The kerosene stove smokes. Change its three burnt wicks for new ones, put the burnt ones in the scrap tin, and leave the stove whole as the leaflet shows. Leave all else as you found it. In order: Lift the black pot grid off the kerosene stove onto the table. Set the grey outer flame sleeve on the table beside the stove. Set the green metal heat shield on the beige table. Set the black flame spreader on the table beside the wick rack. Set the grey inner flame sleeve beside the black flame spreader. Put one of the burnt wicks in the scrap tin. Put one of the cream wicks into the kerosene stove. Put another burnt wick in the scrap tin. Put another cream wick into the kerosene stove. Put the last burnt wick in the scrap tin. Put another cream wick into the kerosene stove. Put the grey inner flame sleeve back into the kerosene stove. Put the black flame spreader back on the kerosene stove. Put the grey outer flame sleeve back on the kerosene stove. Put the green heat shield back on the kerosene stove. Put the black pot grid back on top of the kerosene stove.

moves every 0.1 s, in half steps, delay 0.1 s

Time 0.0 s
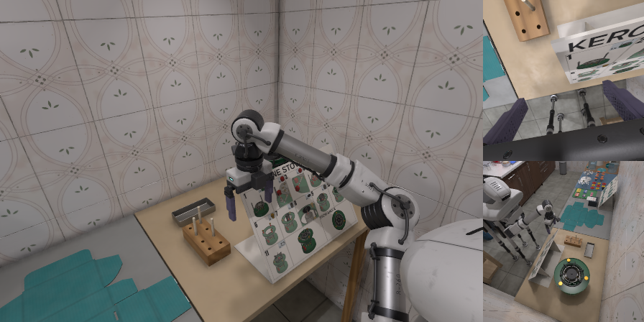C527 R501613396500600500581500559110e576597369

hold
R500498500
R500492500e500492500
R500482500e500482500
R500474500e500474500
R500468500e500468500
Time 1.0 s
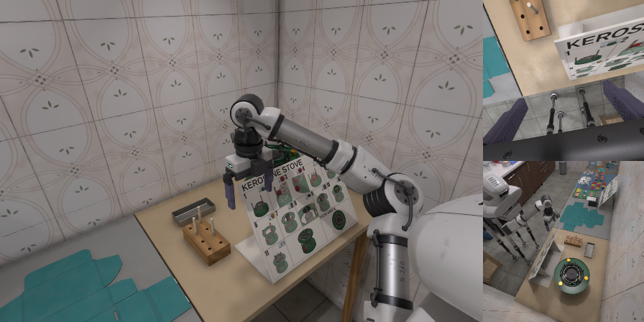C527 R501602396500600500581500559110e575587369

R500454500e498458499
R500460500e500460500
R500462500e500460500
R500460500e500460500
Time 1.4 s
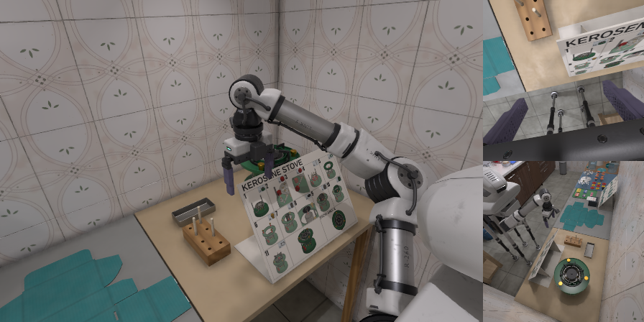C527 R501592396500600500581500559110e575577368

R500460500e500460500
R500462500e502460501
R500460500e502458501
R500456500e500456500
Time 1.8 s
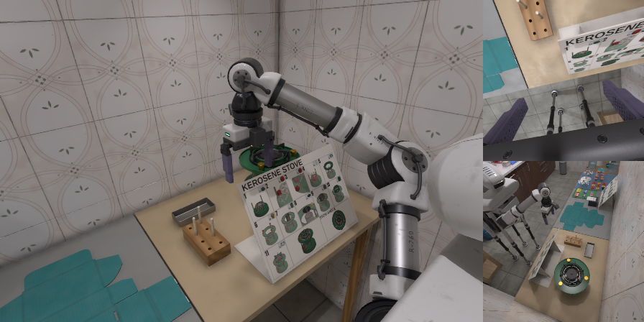C527 R501583396500600500581500559110e575569368

R500458500e500458500
R500458500e500458500
R500460500e500458500
R500458500e500458500
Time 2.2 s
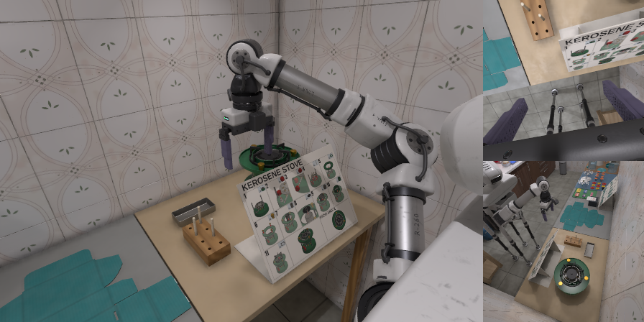C527 R501574396500600500581500559110e575559369

R500458500e500460500
R500460500e500460500
R500460500e500460500
R500462500e500460500
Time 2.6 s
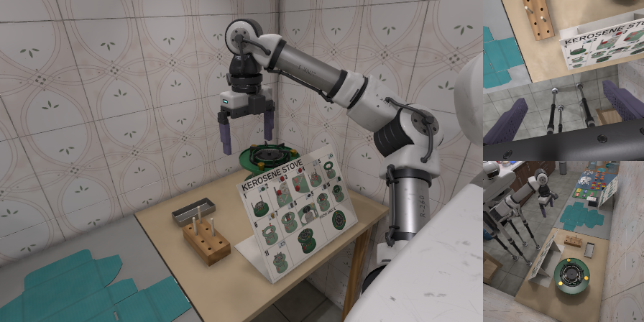C527 R501565396500600500581500559110e575550368

R500460500e500460500
R500460500e500460500
R500460500e500460500
R500462500e500460500
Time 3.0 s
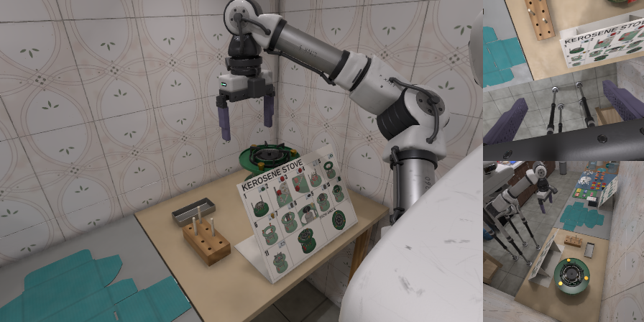C527 R501556396500600500581500559110e575542368

R500462500e500460500
R500460500e500460500
R500458500e500460500
R500460500e500460500
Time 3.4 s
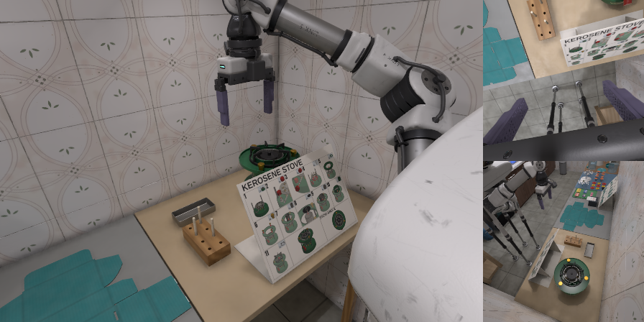C527 R501548396500600500581500559110e575533368

R500462500e500462500
R500468500e502464501
R500474500e505468504
R500484500e503478503
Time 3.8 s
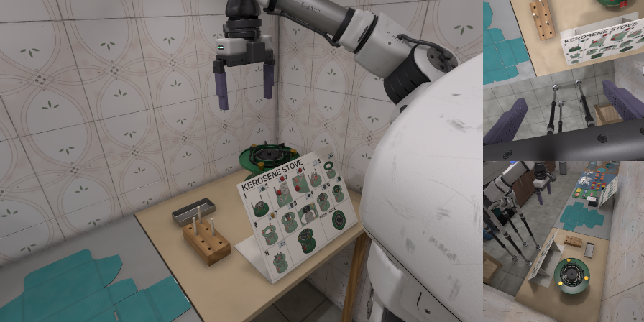C527 R501540396500600500581500559110e575525368

R500492500e502490501
hold
hold
hold
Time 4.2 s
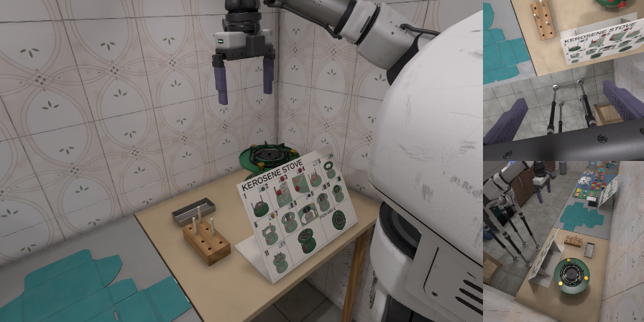C527 R501538396500600500581500559110e576522369

B502498500
B507492500
B515485500
B522477500
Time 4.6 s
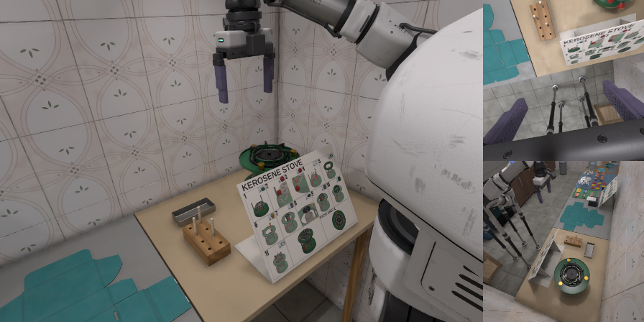C527 R501537398500600500581500559110e576522371

B527471499
B531467499
B534464500
B537461500
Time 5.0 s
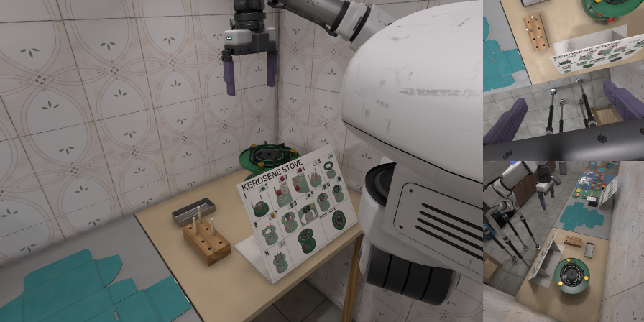C527 R505537416500600500581500559110e579522386

B537460500
B537461499
B535463499
B532467500
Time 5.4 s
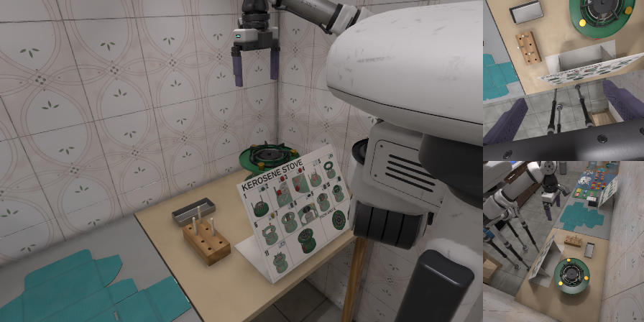C527 R510538440500600500581500559110e584522409

B527471500
B521477500
B515483500
B509490500
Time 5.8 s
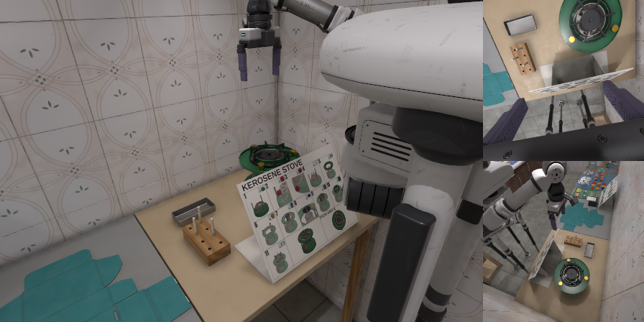C527 R513538456500600500581500559110e587522427

hold
hold
hold
hold
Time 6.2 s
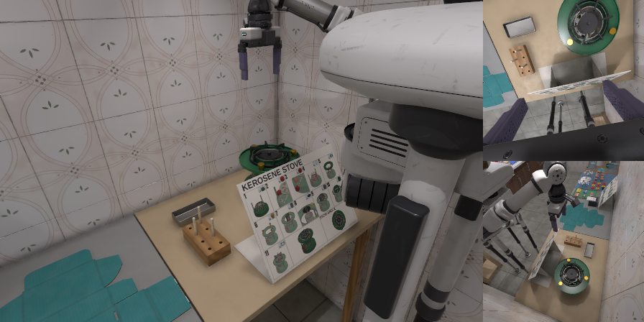C527 R513537457500600500581500559110e588522430

hold
hold
hold
E501501
E513514
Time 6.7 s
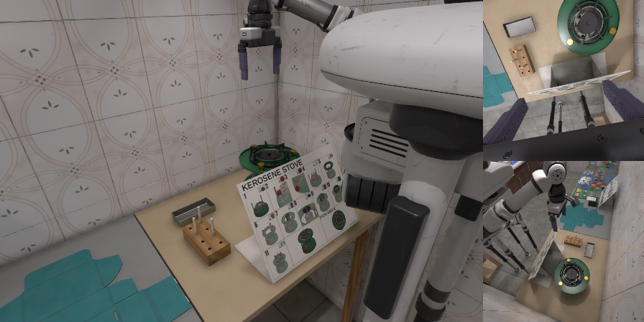C527 R513538457500600500581500559110e588522430

E537539
E561565
E573578
E563568
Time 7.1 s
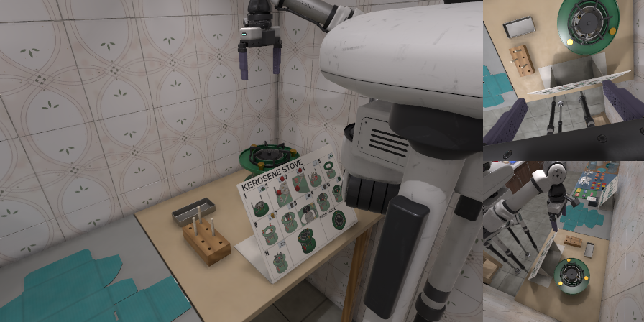C527 R513538458500600500581500559110e588522430

E540543
hold
hold
hold
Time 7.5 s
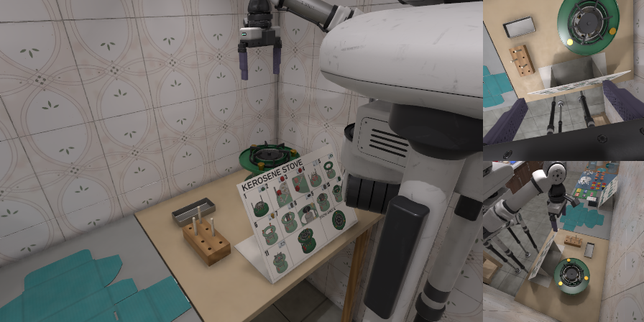C527 R513538458500600500581500559110e588522430

hold
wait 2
R501510506500508500460
R498520512500518500460
R499532517500526500460
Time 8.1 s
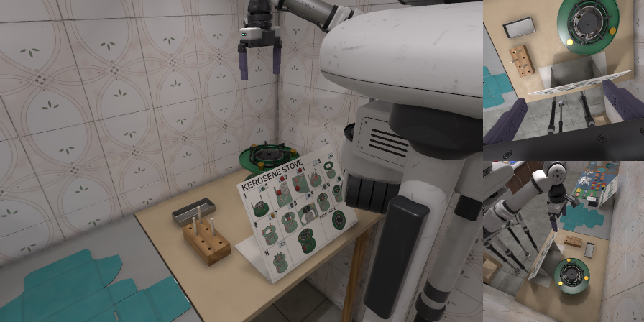C527 R513538458500600500582500557110e588522430

R499538520500532500500
R499542523500534500460
R499542523500534500460
R498542524500534500460e505518509
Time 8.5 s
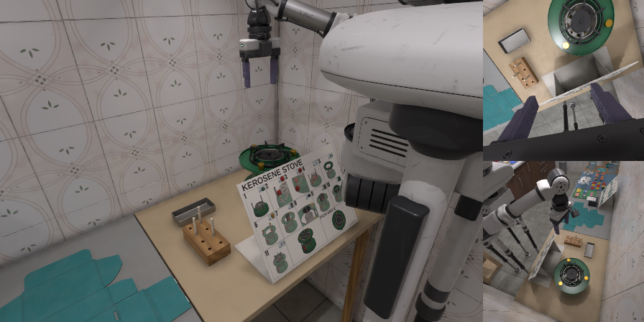C527 R513546462500600500593500537070e589523431

R498540524502536501460e503528518
R498540524502536501464e503526515
R499540523500534500500e504514508
R499540523500534500500
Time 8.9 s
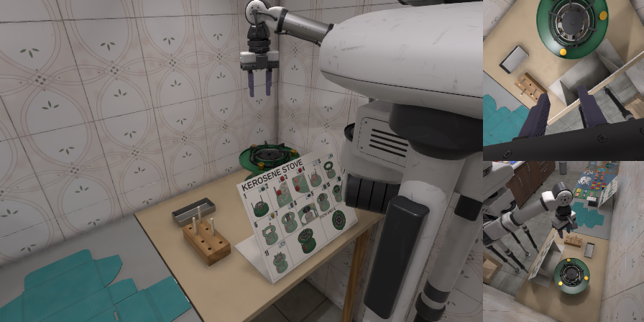C527 R512555467500600500599500511034e590528433

R499540523500534500500
R499540523500534500500
R498542524500534500500
R498542524500536500500
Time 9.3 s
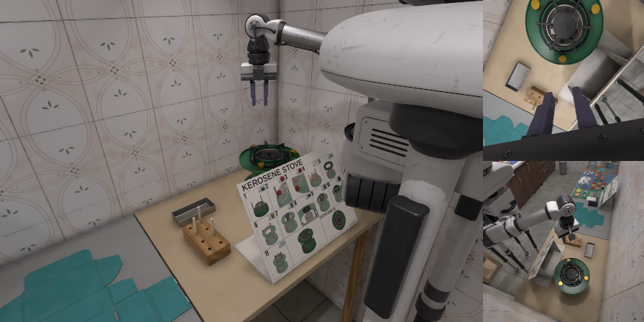C527 R512564472500600500599500485027e591530435

R498542524502536501500e498522512
R495540525502534501500e498534519
R495542525500534500500e496530517
R498542524500534500500
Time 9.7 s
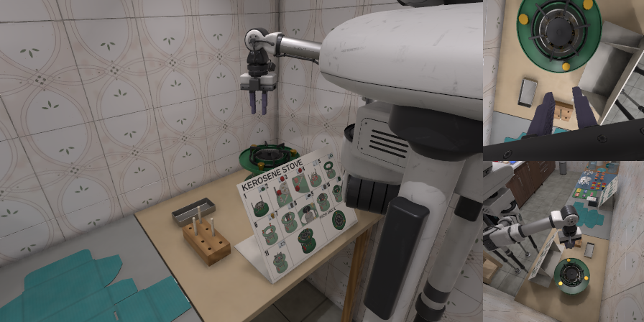C527 R512573478500600500592500460027e590535437

R498540524500534500500
R497540523500534500500
R498542522500536500500
R500544518502536501500
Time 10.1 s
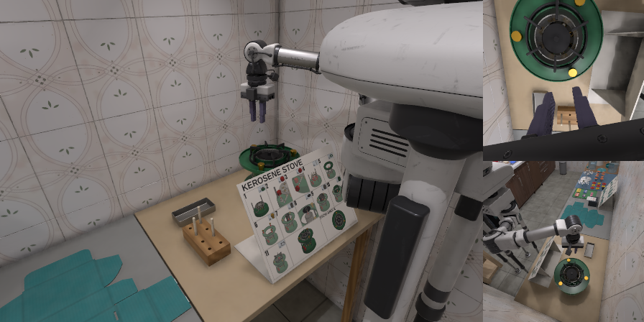C527 R511582483500600500578499437027e589538440

R502546517502532501500
R500558516500524500500
R500570513500514500500
R500568510
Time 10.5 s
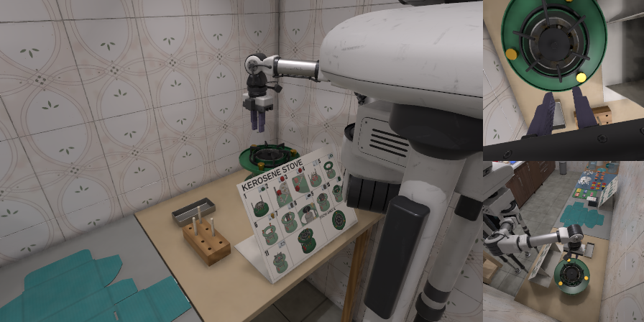C527 R511593487500600500561500421027e589542441

R499554504
R499530502
hold
R500500500
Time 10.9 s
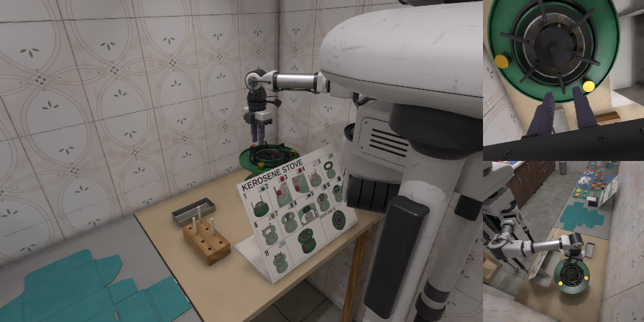C527 R511605488500600500559500420027e589547443

hold
R500502500500502500500
R502514504
R504528508
R502546510
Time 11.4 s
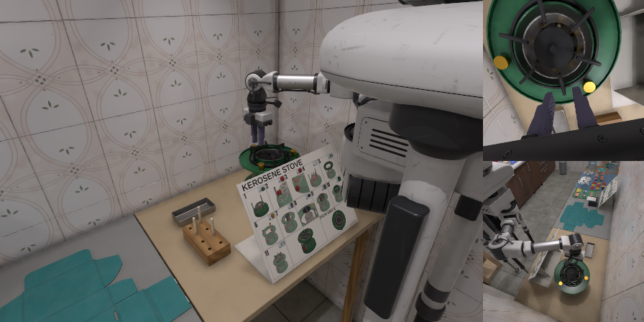C527 R511606488500600500559500419027e589548443

R504556508500502500500
R503552505
R500540503
R500522500
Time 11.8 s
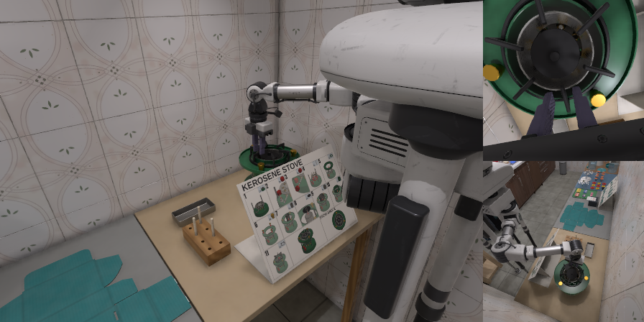C527 R512616490500600500558500419027e590553444

hold
R500500500
hold
R500500500500500500473
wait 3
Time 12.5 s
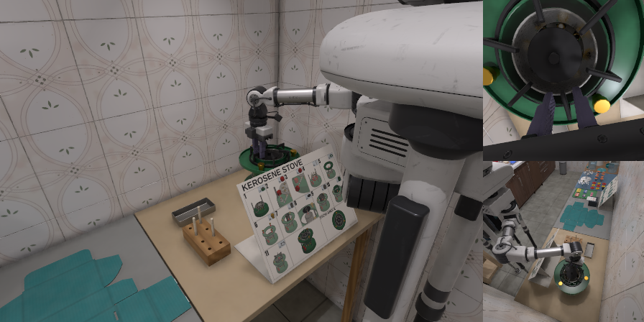C527 R512619490500600500558500419027e590554445

hold
hold
hold
hold
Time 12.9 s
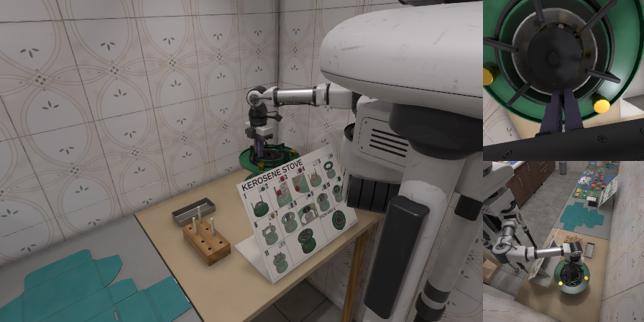C527 R512619490500600500558500419005e590554445

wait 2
R499490502
R499480502
R498466499
R500456497
R501452498
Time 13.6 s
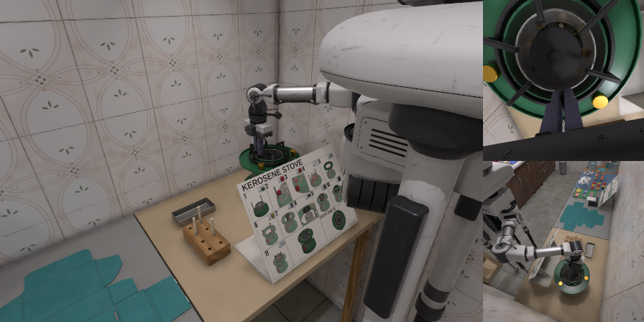C527 R512616490500600500558500419005e590553444

R501454498
R501462498
R501472498
R500484500
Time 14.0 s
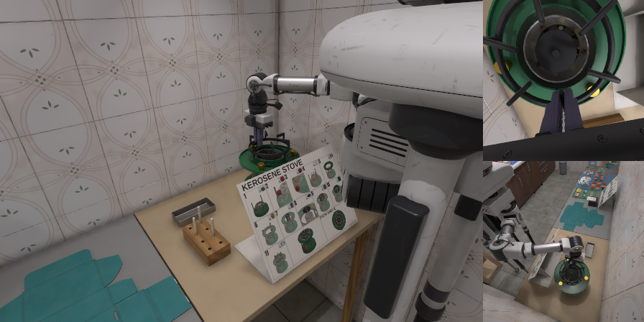C527 R512607490500600500558500419005e589549443

hold
hold
hold
Re494470492
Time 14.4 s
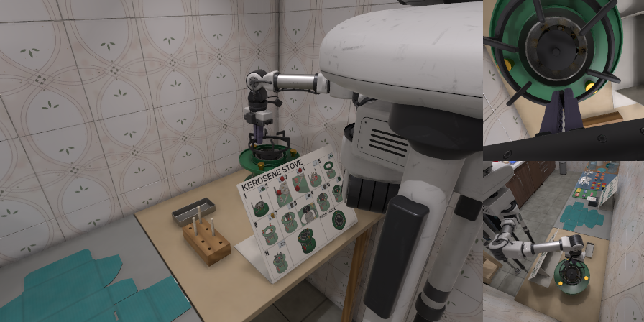C527 R512605490500600500558500419005e589548443

Re487444484
Re482436480
Re479438478
R500496500501500498500e477440478
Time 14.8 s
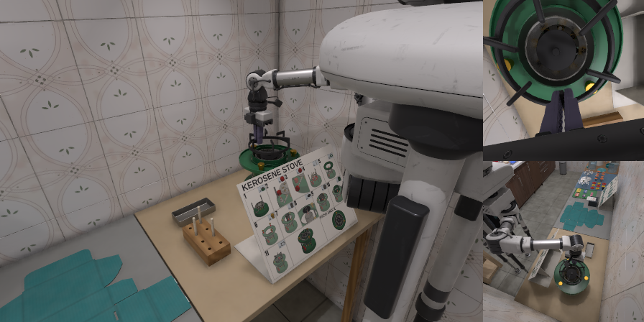C527 R512605490500600500558500419005e587539440

Re475446480
hold
Re492486494
hold
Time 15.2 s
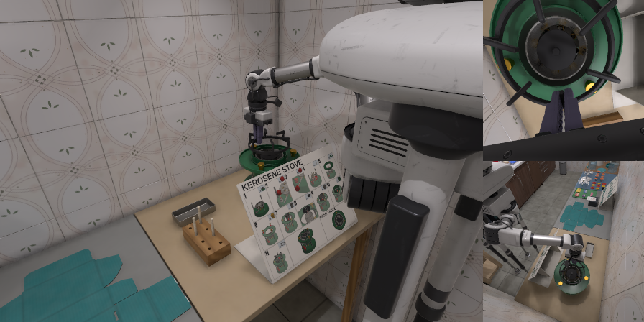C527 R512605490500600500558500419005e583529437

hold
R503474500e506502499
R501448498501498498500e513506500
R499426489e518510500
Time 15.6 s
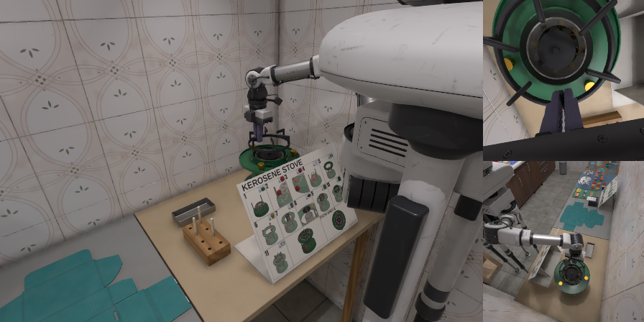C527 R512602490500600500558500419005e583529437

R494420472e520516501
R486438445e525524505
R477466421e522536511
R470486411e516542516
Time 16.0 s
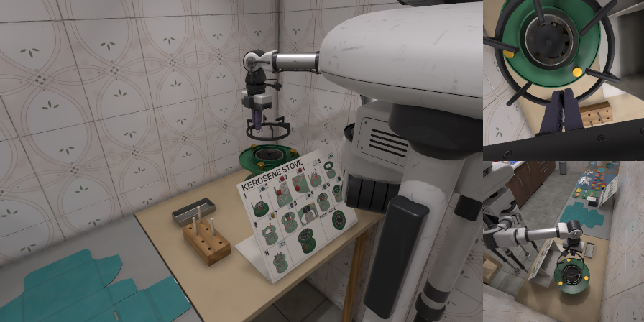C527 R510587481500600500559500419005e588532437

R467494405e505528512
R465496404e497524513
R465498404e491516511
R466498402e486498504
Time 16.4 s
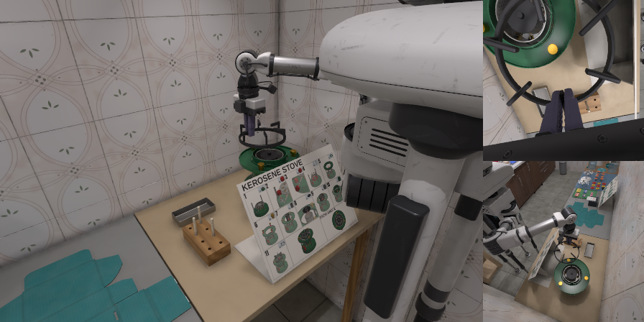C527 R502586461500600500559500419005e590539440

R465498401e480482499
R466498400e474498507
R470500401e469514516
R471500403
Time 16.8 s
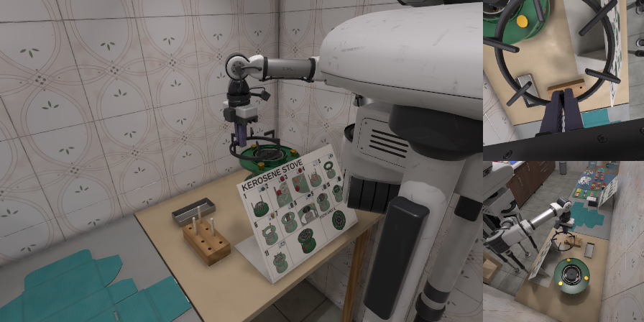C527 R495586440500600500559500419005e586539441

R468498407
R468500404e448496509
R467500401e438510516
R468502404
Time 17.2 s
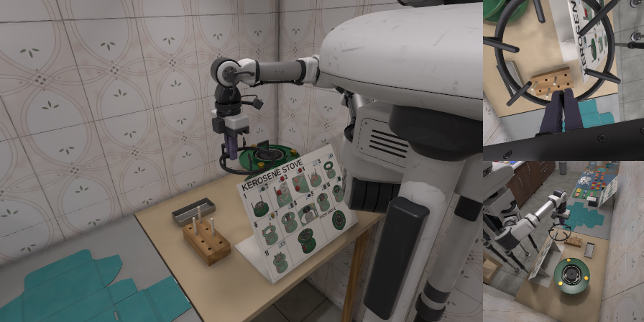C527 R488586419500600500559500419005e576539443

R468500404e427498507
R469498405e417508507
R468496407
R470498408e413494493
